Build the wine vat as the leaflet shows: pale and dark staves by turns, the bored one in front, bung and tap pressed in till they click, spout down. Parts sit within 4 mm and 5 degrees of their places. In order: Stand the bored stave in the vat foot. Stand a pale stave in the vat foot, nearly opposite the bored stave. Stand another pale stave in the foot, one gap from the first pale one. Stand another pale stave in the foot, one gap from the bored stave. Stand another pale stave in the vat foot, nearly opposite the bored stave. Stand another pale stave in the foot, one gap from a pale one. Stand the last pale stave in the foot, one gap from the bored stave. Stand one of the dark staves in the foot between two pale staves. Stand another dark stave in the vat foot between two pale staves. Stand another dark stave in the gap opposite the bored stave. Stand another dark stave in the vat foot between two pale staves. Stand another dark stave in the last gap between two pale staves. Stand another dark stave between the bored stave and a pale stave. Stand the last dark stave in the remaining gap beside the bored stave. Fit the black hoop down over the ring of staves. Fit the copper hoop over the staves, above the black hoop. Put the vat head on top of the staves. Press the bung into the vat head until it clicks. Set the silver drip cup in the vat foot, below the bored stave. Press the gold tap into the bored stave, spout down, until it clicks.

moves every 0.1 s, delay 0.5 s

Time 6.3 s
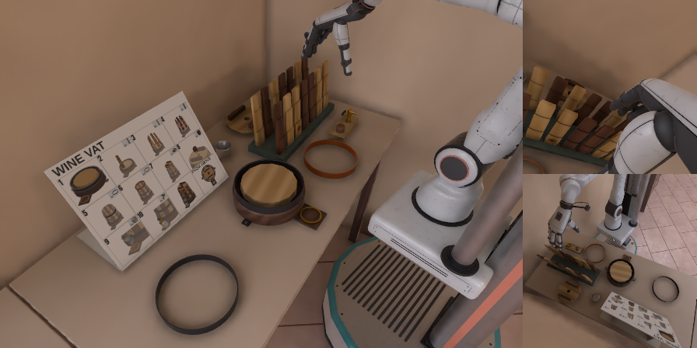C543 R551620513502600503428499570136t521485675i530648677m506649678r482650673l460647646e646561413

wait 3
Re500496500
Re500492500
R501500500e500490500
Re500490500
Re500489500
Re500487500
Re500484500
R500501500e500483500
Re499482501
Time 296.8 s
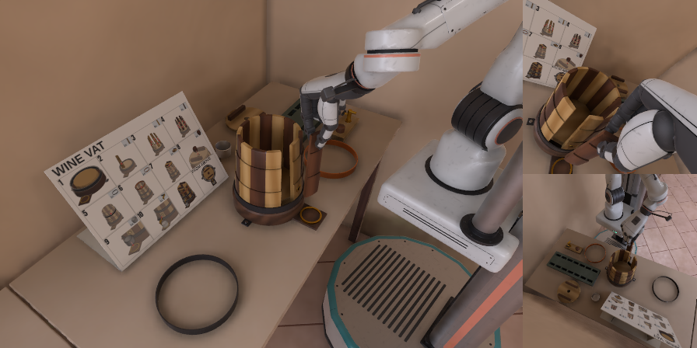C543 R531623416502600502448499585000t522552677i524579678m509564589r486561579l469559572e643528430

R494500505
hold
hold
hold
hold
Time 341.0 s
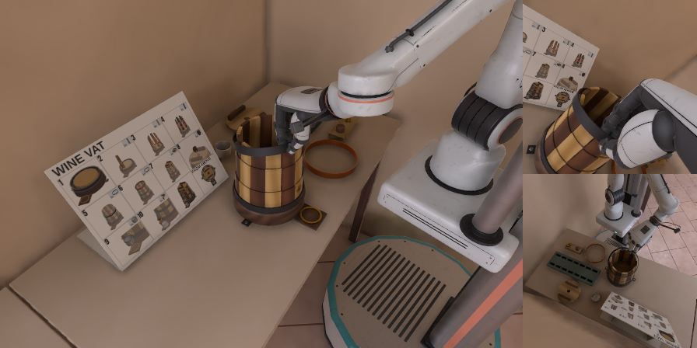C543 R517626414495598518450482584000t521557676i531576678m509577678r485561579l469559572e627528422

Rt500498500i499501499m500502499
Rt500491500i500509499m500508499r500498505l501498505
Rt501486500i502515500m500513500l500498505
Rt501486500i502514500m499513500r500498510l501497508
Rt501491501r500499507l500499505
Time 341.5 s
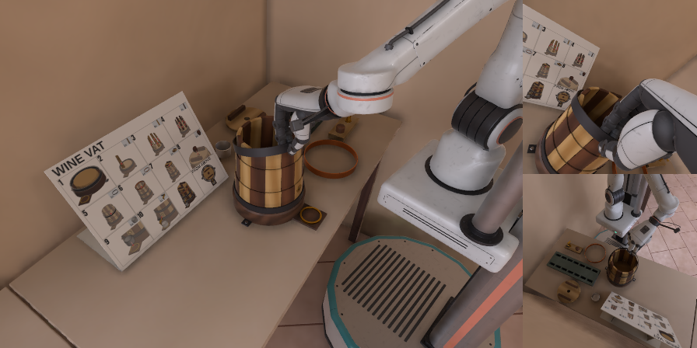C543 R517626414495598517450483585004t521555676i531579679m510580678r485561579l469559572e627527422

Ri501503500r500500505l500500504
Rr500500503l501500502
Rr500500503l501500502
Rl501500502
Rr500499502l500500502
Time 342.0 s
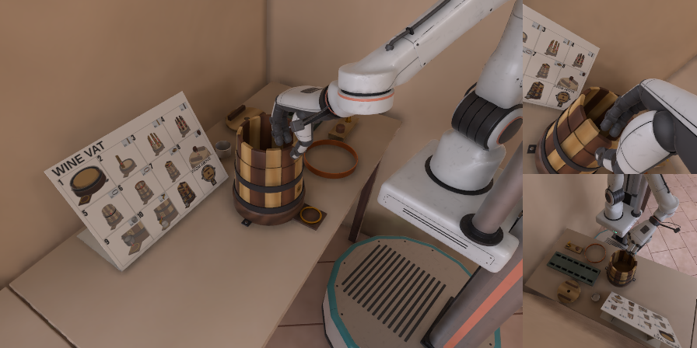C543 R517626414495598517450482585032t521540676i533594678m509594677r486558587l469556579e628527422

Rl500499502
hold
R499499501500501500500
R497499501500503500500
R496499501499506500500
R494498501499509500500
R493498501499510500500
R492499501498510500500
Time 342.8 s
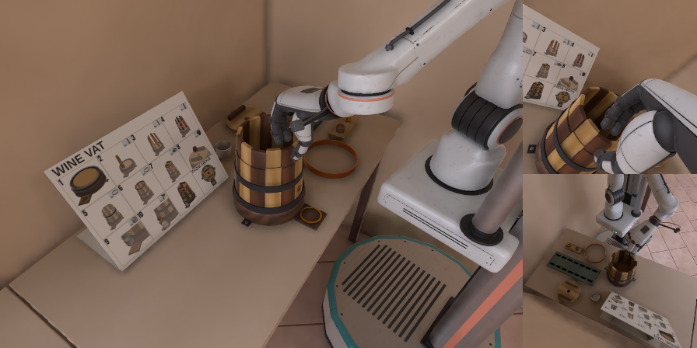C543 R517626414495598517450482585037t521538677i533595678m509596677r486557594l469555585e628527422

R492499501498511500500
R492499500498511500500
R492499500498510500500
R492500502499510499500
R493503502499509499500
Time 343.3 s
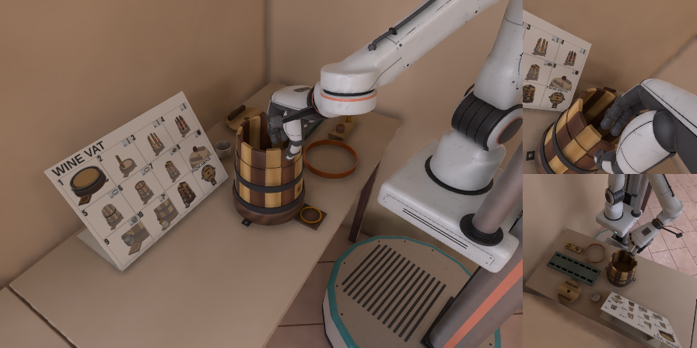C543 R514625415497599516462484591037t521538677i533595678m509596677r486557594l469555585e621528419

R495508501499508500500
R497511500499505500500
R499512501
R500511502
R501507502500500501500
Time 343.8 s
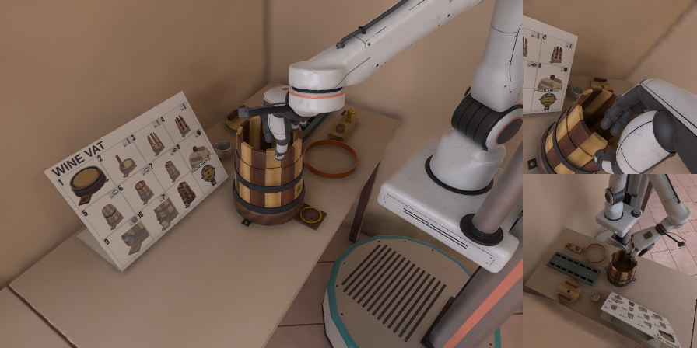C543 R509626415501599513481487597037t521538677i533595678m509596677r486557594l469555585e612531415

R501504501
hold
hold
hold
R501499500
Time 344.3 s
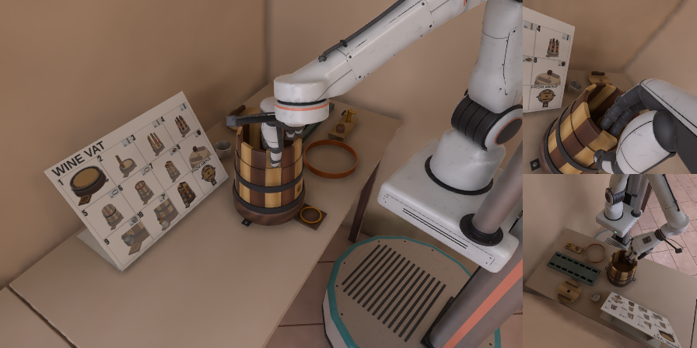C543 R508632415502599512487488598037t521538677i533595678m509596677r486557594l469555585e606533413

R501500498
R501500497
R501499497
R502499497
R502499497
R502500497
R501499496
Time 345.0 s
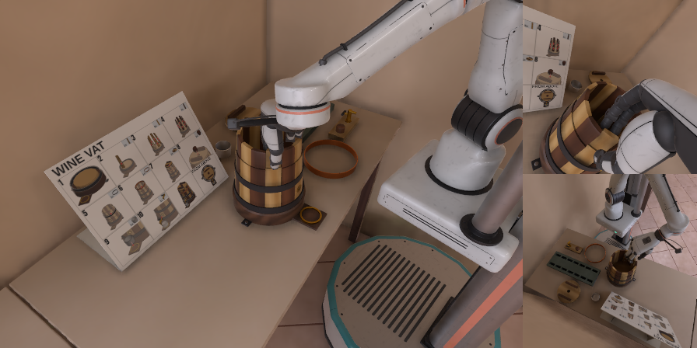C543 R508633415501599512487488598037t521538677i533595678m509596677r486557594l469555585e606533413

R501499497
R501499498
hold
hold
hold
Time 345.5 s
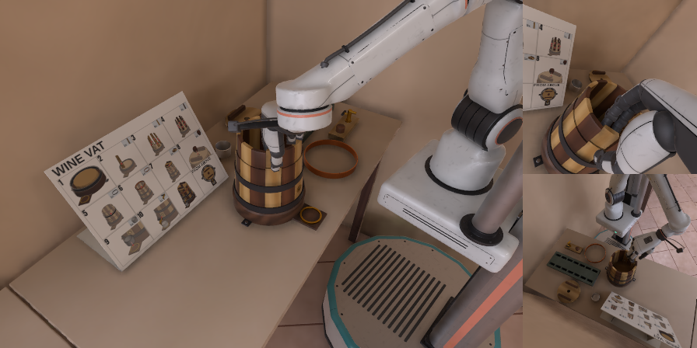C543 R508632413501599512487488598037t521538677i533595678m509596677r486557594l469555585e605533412

hold
R500499500500502500500
R499499500500503500500
R499499500500503500500
R500499500500502500500
R501499499500502500500
R501499499500502500500
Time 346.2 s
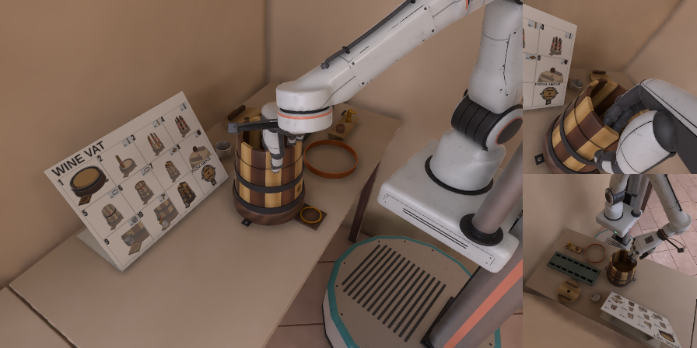C543 R508632412501599512488488598037t521538677i533595678m509596677r486557594l469555585e605533412

R500500500500502500500
hold
hold
hold
R501497506
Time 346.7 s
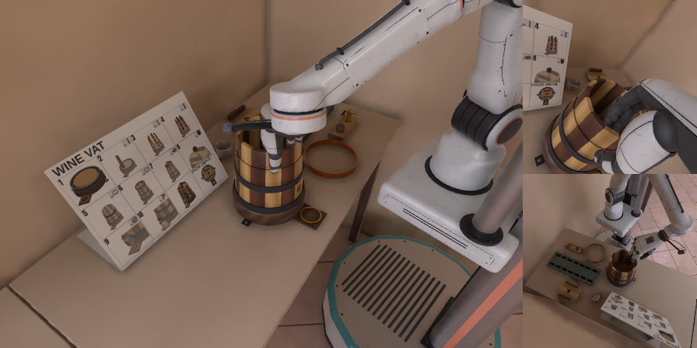C543 R508632411502599512493488599037t521538677i533595678m509596677r486557594l469555585e603534411

R500493510
R500485509
R501477506
R505472508499502500500
R511472514498505501500t500501499i500499500m500499500
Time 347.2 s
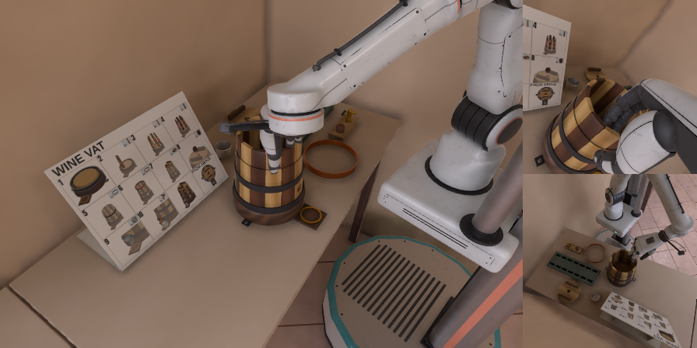C543 R508632411502599512494488599037t521538677i533595678m509596677r486557594l469555585e602535411

R517481522496507501500t500504499l501500499
R522491528495509501500t500501500i500499500l501500500
R525498531495511501500t500503500
R526499530495511501500t500507498i500497499m500497499r500501496l500501497
R526500530496511501500t500501500i501500500m500500501r501500500l500500501
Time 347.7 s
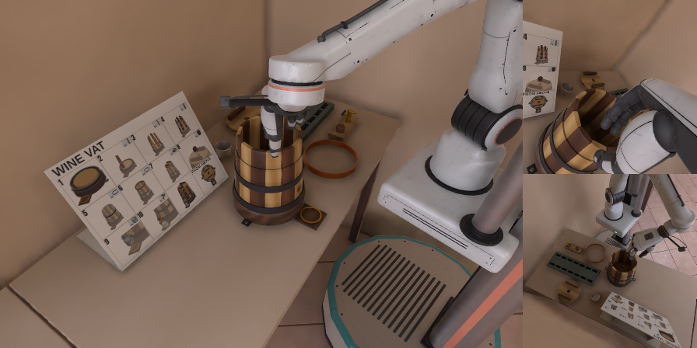C543 R509622416502599511496489599037t522538677i533595678m509596677r486557594l469555585e606533414

R525500530496511500500t500504500i500498500m500498500r500500499l500500499
R526500531495511500500t500496502i500500501m500500501r500500502l500499502
R526500532495510501500t500501500i499499500m500498500l501500500
R527500531496510501500t500497500l500500501
R527500530496511500500i500499500r500500501
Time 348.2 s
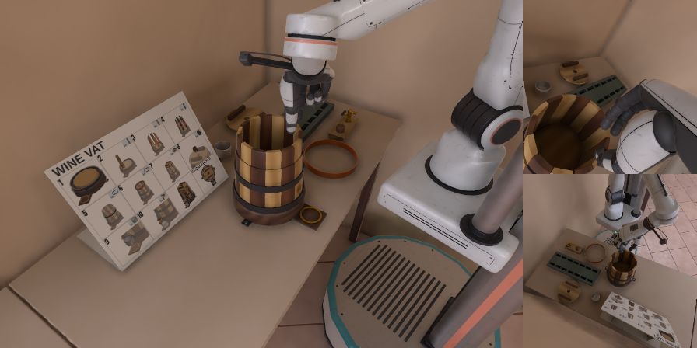C543 R521618431500600501514499599028t522544675i533593677m509594677r486558592l470556583e618529421

R528502529496511500500
R528505530496510501500t500500501i501499500m500499500
R527507529496510501500t500503500i500499500r500500499
R526510530496510501500t500501500i500499500m500499500r500499500
R525515529497510502500t500501500i500499500
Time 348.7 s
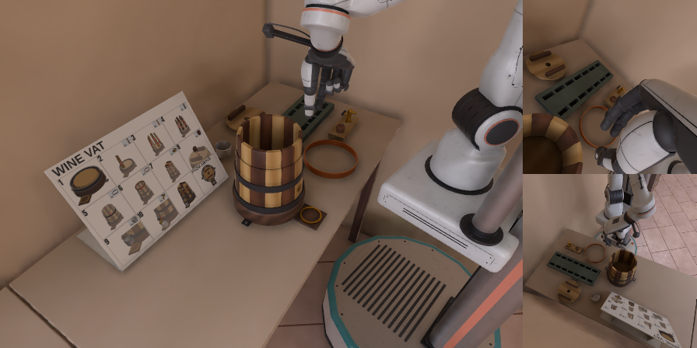C543 R535619447497600491533510594029t522542676i533592678m509592678r486557593l470555584e631527426

R524519528497510502500i500501500
R523522525498509502500t500504499i500499499m500499499r500501499l500500499
R522524524498509502500t500501500i500498500m500498500r500501500l501500500
R522524522498508502500t500504499i500498500r500500499l500500499
R524524522498508502500t500500501i500500501m500500501r500500501l500500501
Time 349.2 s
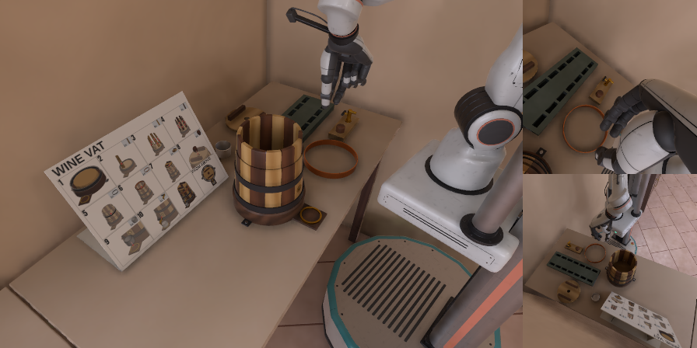C543 R549623463491598482550520584027t522543677i534591678m509591678r486557594l470555585e641527425

R524524521498508502500t500502500i500499500m500499500l500500501
R523524521498509502500t500507498i499496499m500496499r500501497l500501498
R521523520498509502500t499500500i500498500m500498500r499500500l501500500
R520524520499508503500i500499500r500500501
R520526518499507502500t500499500r500500501l500500501
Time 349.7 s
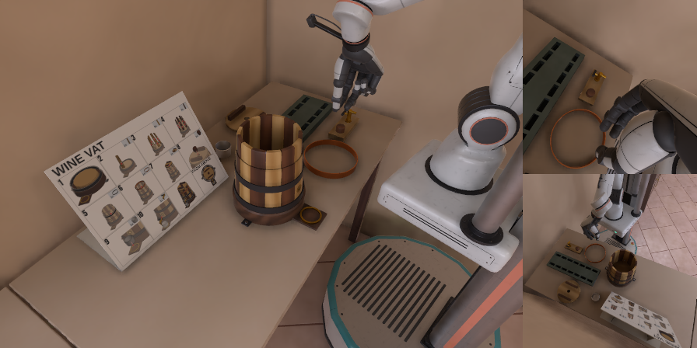C543 R561636476484596478562528574023t522545676i534589678m509589678r486557593l470555584e644528423

R519529515499506501500t500499500i500499500m500499500r500500501
R514532512500505501500t501503500r500500499l500500499
R510535509500503500500t500499501r500500501l500499500
R505533505t500503499i500499499m500498499r500500499
R502529501501501500500t500499500i500499500m501500500r500500501
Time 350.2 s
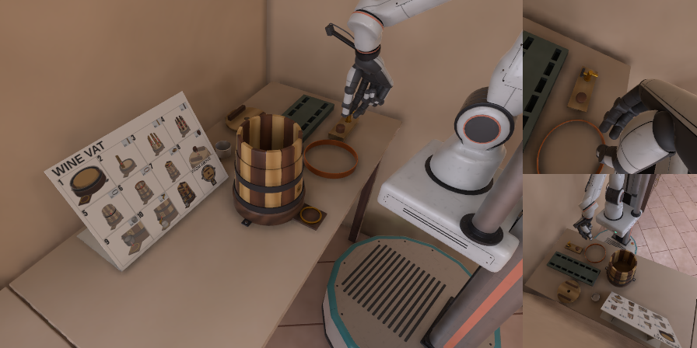C543 R572650487474594476570535562020t521546676i533587678m509587678r486557594l470555585e641527422

R501525500l501500500
R502520501m500500501
R502514501t500502500m500499500r500500499
R502509500t500500501m499500500r500500499
R501505500t500499500
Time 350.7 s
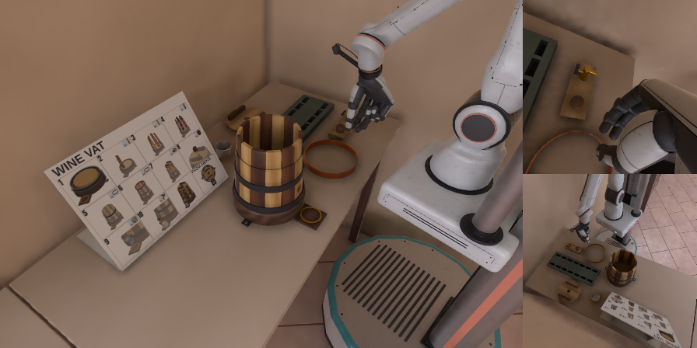C543 R578667492472593475573538557016t521549676i533586677m509586677r486557593l469555585e632527429

Rt500499500
hold
hold
Rm501500500
R501501499
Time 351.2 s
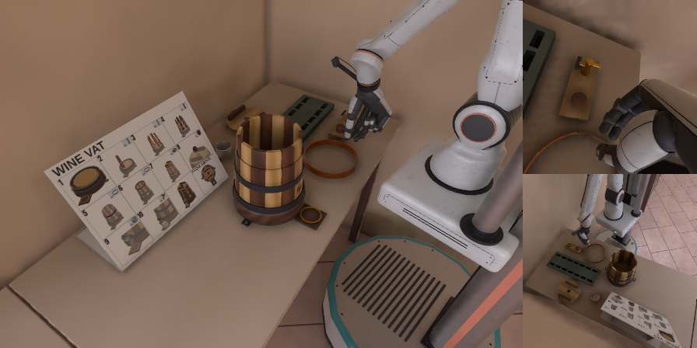C543 R578676492472593476574537556016t521548677i533586678m509586678r486557593l470555585e626528435

R502503499
R502505500
R501506500
R501506500
R501505500
R501504500
R501504500
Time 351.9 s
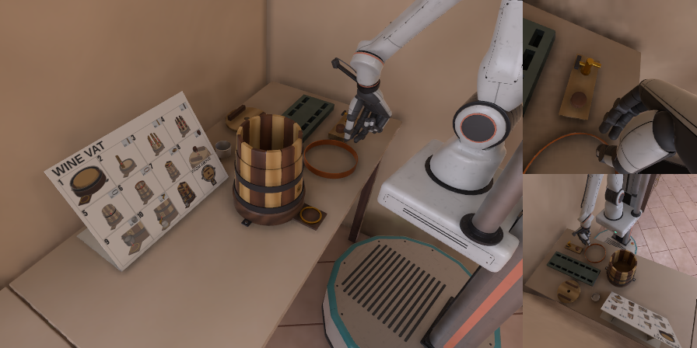C543 R579677492472593476574537557017t521547676i533586678m509586678r486557593l470555584e626528435

R501505500
R501506500
R501506500
R501505500
R501505499
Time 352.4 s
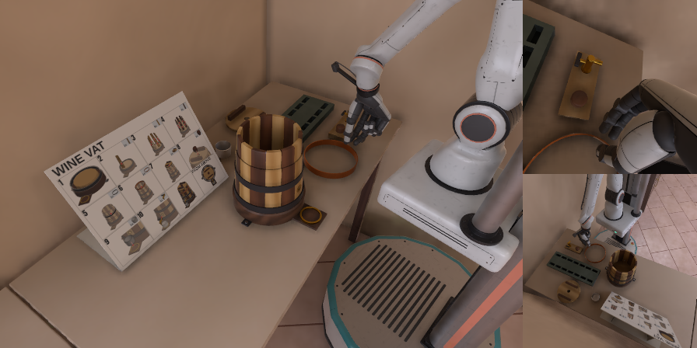C543 R579680492472593476574537557017t521547676i533586678m509586678r486557593l470555584e623529437

R501505499500499499500
R501505500
R501504500
R501504500
R501505500
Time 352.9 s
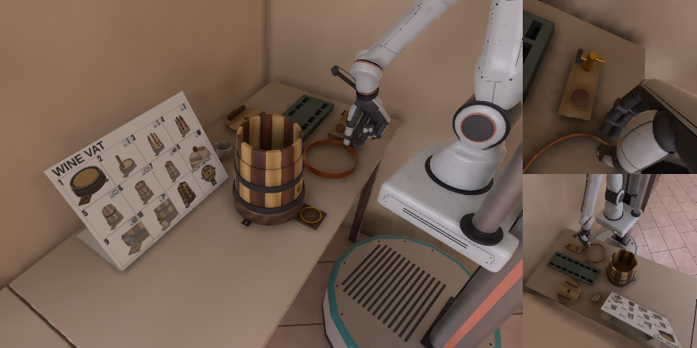C543 R579683492472593476574537557017t521547676i533586678m509586678r486557593l470555584e621529439

hold
R500499499
Ri501503501
hold
hold
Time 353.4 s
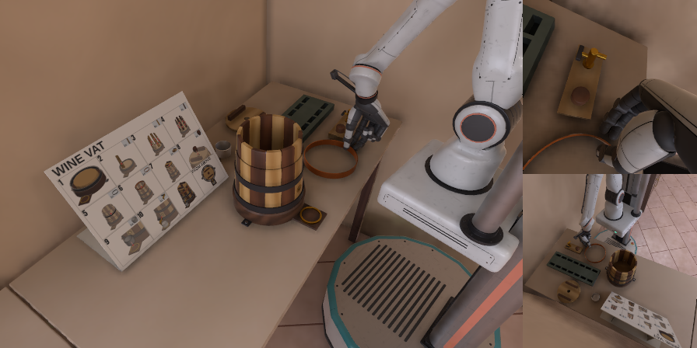C543 R579686492473593476573537557017t521547676i533586678m509586678r486557593l470555584e619530441

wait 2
R500500501501500499500t500503500i500498500m500496500
R499500501502500498500t500506499m499497499r500500499l500501499
R498501500503501498500t501516495i499493498m499492497r500501496l500501497
R498501500502500498500t502519494i498491497m499491496r500500496l501500496
R499501500502500498500t503524491i498488496m499489495r500500496l501501496
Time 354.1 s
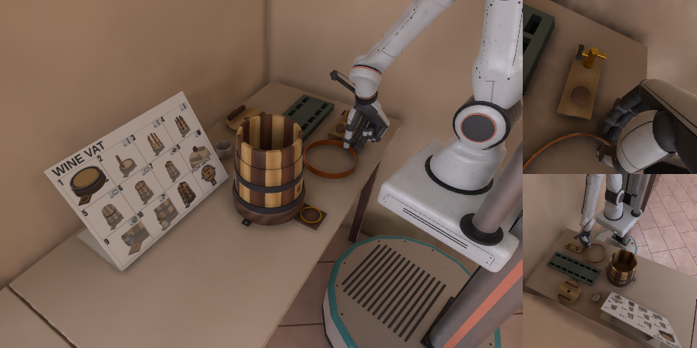C543 R579686492473593476573536557017t521547676i534585678m509586678r486557593l470555584e619530442

R499501501t503524490i498488496m499489495r500500496l501501496
R499501500501500499500r500501496l501501497
Rt503525490i498489496m500488495r500501496l500501497
Ri498488496r500501496l500501497
Rt504525489m500487494r500501496l500501497
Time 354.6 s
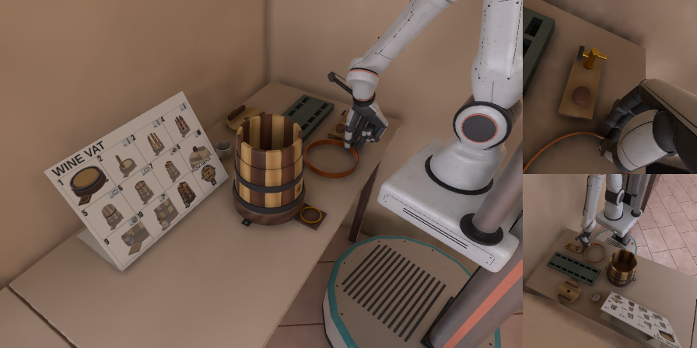C543 R579687492476595479575532558000t522558674i533579676m508579676r486558590l470556582e617530442

Rt503526489r499501496l500501497
hold
R499501501t503526489i497488495r499502498l499501498
R499500501499500501500
R500499501
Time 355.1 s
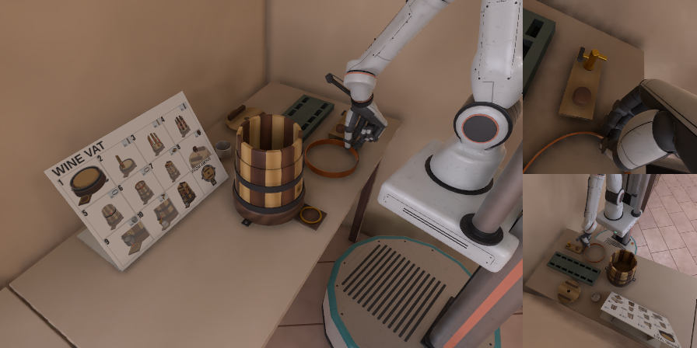C543 R579686492478596481575529559000t522559674i533578677m508579676r486558584l470558576e616531442

R500497501499500502500
R500495501498500503500
R501494500
R501495500499500502500
R501495500499500502500
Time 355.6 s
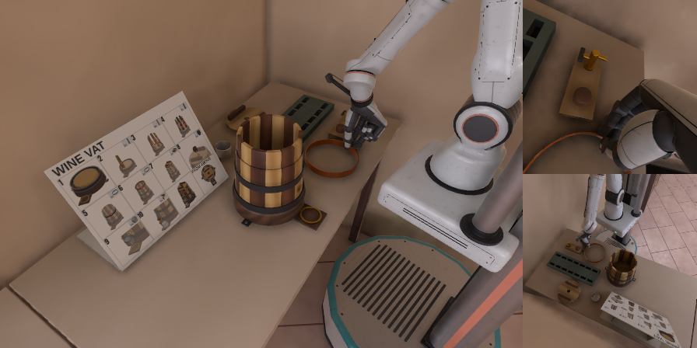C543 R578686492478596481575529559000t522559674i533578677m509579676r485560580l468559572e616531442

R501494500498500502500
R501495500498500502500
R500496500
hold
hold
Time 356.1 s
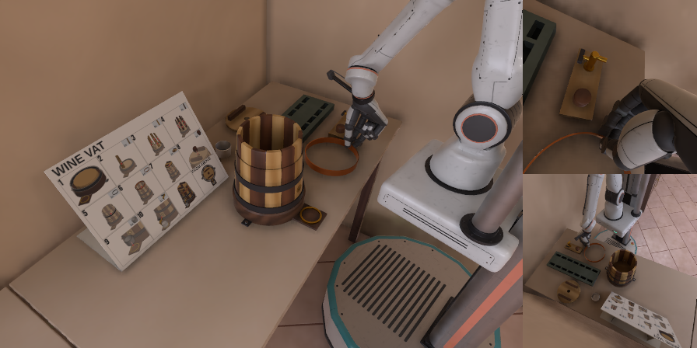C543 R578685493475595479575532558000t522559674i532578677m509579676r485560580l468559572e618530441

hold
hold
R501499500
hold
hold
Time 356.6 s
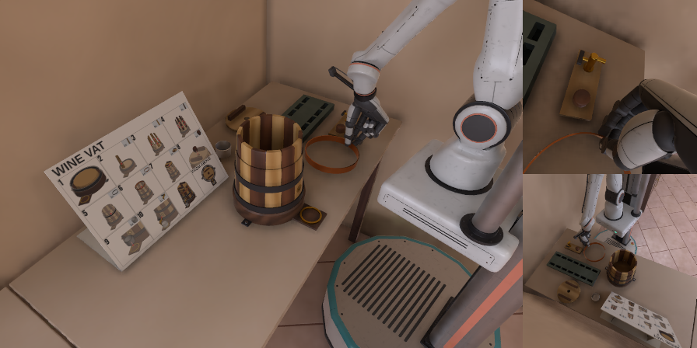C543 R578683492474594477574535558000t522559674i532578677m509579676r485560580l468559572e620529440

hold
hold
R500499499
hold
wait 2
R501496499
